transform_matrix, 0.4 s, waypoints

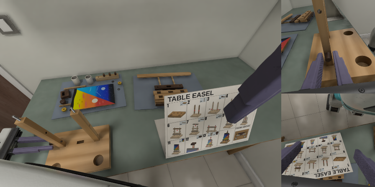R 252 -171 1222, 0 0 -100, 0 100 0, 128. L 230 412 857, 34 -88 -34, -93 -36 -1, 24. Base. Head 10 50. Camera 146 13 1364, 63 11 -77, 17 -99 0
right matrix: -1.000 0.000 0.001 0.252 0.000 1.000 0.002 -0.171 -0.001 0.002 -1.000 1.222; gripper: 0.128
left matrix: 0.116 -0.934 0.337 0.230 -0.321 -0.356 -0.877 0.412 0.940 -0.007 -0.342 0.857; gripper: 0.024
base: 0.000 0.000 0.000
head: 0.173 0.871

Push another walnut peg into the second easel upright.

left matrix: 0.115 -0.935 0.336 0.217 -0.320 -0.355 -0.878 0.446 0.940 -0.007 -0.340 0.870
